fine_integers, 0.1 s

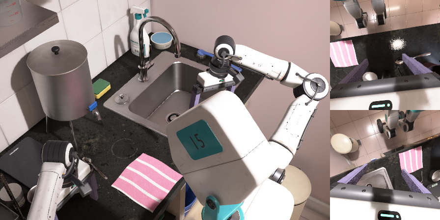R 323 -405 1037, 6 15 -99, 47 87 16, 128. L 440 139 1027, 0 0 -100, 0 100 0, 128. Camera -92 471 1971, 41 -60 -69, -83 -55 -1
32281,-40451,103658,7542,30208,2506,12800,44019,13905,102656,-5,-31411,7,12800

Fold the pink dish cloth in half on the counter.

32329,-40678,101376,10303,29630,3621,12800,44030,13912,102666,-3,-31415,-5,12800
